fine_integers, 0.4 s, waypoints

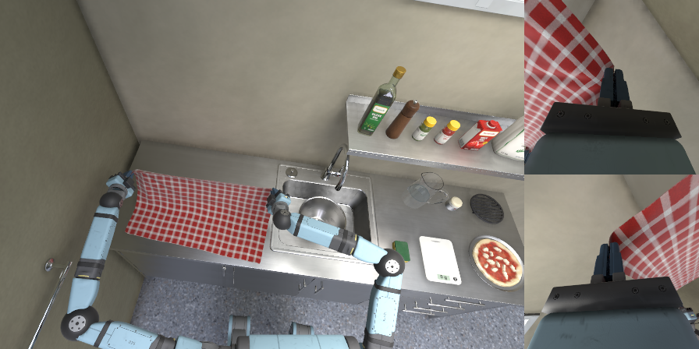R 690 110 1170, 88 19 -43, -47 47 -75, 2. L 672 736 1171, 92 8 -39, 28 54 79, 2. Camera 91 201 2255, 53 -2 -85, 11 -99 9
69036,10962,117021,-11506,16978,-4877,192,67186,73572,117112,9208,18205,7211,197

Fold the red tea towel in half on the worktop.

68278,11132,113756,-12574,17936,-4764,42,66958,74001,113537,10952,19140,6819,0
